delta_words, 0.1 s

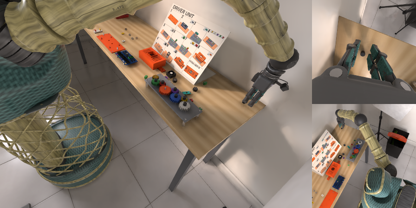R 504 529 517, 0 100 0, -78 0 -62, 31. Base. Camera 568, 5 75 66, 100 -7 0

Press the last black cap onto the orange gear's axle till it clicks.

R left 1 down 2 away 1 tipaway 0 B500500500
